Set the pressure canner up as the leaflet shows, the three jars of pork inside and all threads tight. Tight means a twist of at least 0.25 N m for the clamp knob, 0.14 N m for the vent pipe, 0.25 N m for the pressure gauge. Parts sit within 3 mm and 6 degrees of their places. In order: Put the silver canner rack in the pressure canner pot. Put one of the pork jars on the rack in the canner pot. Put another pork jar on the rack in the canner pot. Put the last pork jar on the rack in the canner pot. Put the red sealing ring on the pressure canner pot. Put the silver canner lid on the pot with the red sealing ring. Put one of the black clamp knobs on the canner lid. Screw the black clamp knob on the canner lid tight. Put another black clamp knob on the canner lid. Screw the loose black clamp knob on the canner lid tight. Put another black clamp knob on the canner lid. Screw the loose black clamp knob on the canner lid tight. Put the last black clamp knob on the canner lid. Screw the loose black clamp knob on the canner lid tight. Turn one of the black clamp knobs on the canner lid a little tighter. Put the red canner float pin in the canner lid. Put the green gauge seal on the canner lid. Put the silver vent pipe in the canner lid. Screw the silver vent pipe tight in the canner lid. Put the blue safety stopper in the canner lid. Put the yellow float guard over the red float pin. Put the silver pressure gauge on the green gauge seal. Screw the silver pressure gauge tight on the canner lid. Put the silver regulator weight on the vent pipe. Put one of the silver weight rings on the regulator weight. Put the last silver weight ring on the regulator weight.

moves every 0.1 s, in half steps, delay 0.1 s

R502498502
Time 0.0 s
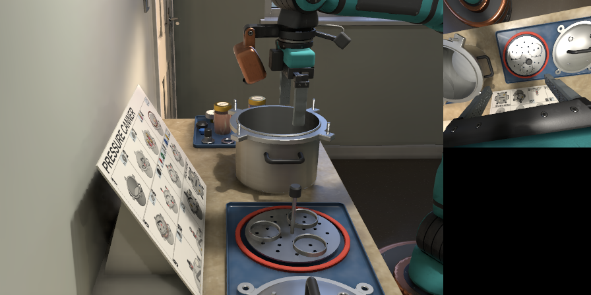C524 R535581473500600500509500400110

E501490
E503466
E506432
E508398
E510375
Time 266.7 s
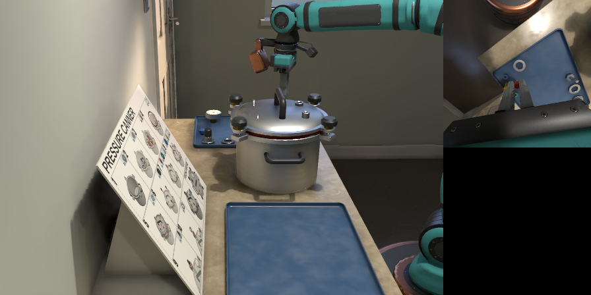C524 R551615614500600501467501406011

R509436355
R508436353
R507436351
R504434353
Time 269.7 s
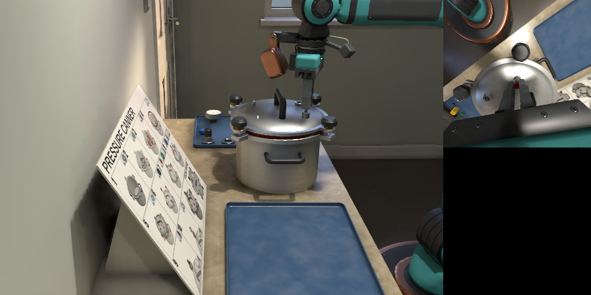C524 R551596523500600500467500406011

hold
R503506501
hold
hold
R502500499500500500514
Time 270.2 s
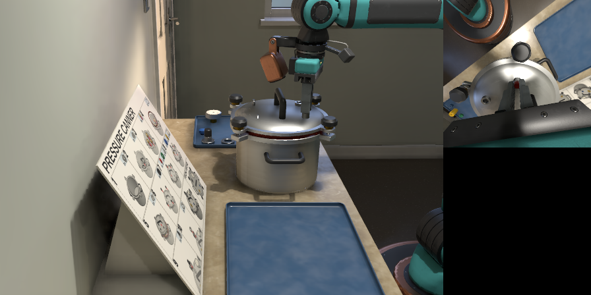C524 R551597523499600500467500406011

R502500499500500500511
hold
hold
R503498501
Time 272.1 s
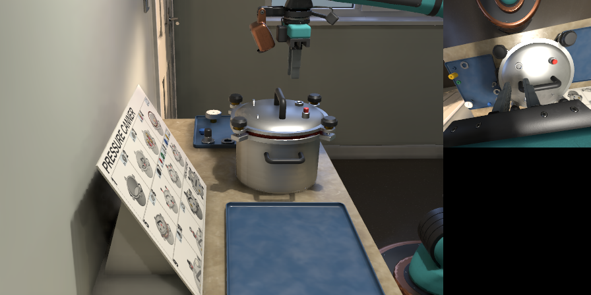C524 R545584553502600500514500401026

R479536638506448485500
R478538638507448485500
R478540639508448486500
R478544636510448484500
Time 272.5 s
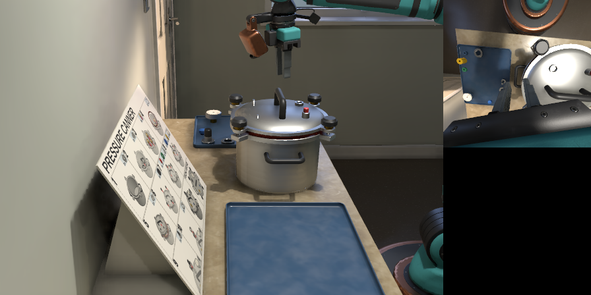C524 R542590573509600503539500408026

R477544636511448485500
R476546636512446486500
R477548636513446487500
R477552635514448487500
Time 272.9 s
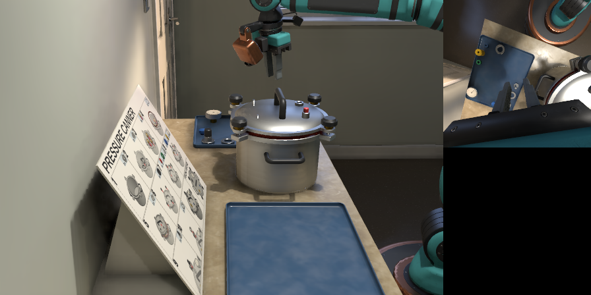C524 R538597594514598511563500422026

R477554631514448488500
R477560628512448490500
R476566625510446493500
R477576623507446496500
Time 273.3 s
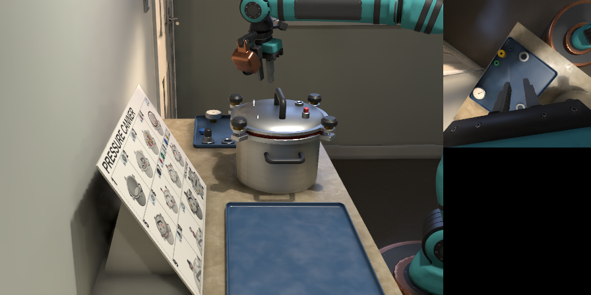C524 R534606613515597521581500441026

R478588612504444499500
R481602601503444501500
R482614577503446501500
R485620555503450501500
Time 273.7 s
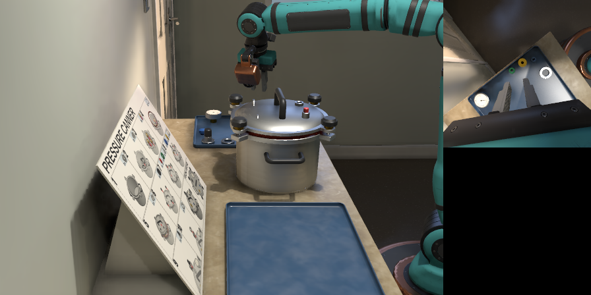C524 R531620629509596525594500467026

R490608531503464501500
R494586514
R499554504
hold
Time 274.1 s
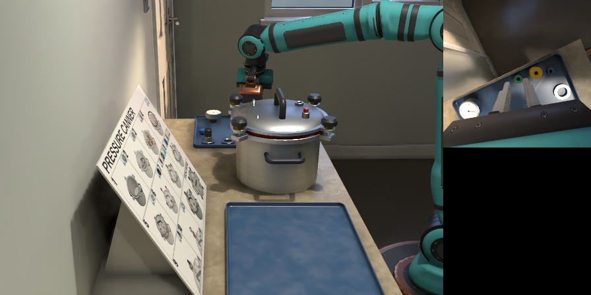C524 R529634634505596527598500481026

hold
hold
hold
hold
R504514497
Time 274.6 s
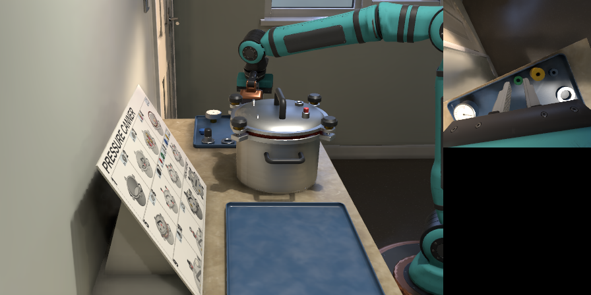C524 R529636634505596527598500482026

R504528497
R506540497
R504540497
R504528497
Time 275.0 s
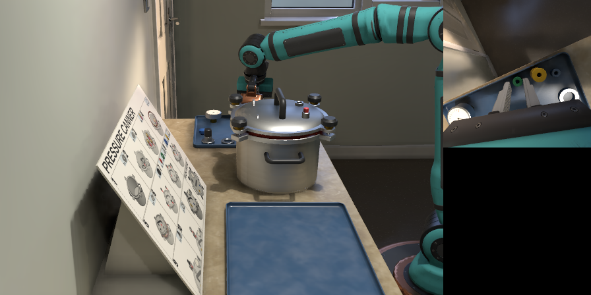C524 R530641633505596527598500482026

hold
R502506498500500500500
hold
R502498498500500500474
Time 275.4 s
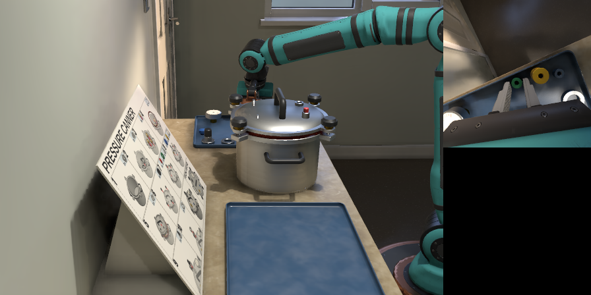C524 R530643633505596527598500482026

hold
hold
hold
R502494500
R502478500
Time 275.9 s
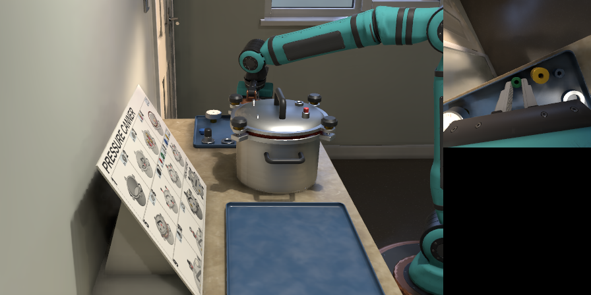C524 R530643633505596527598500482020

R504456499
R504430497
R504414497
R504412497
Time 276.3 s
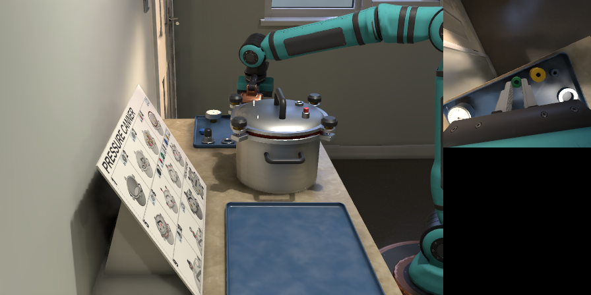C524 R530635633505596527598500482020

R504424497
R504448497
R502470498
hold
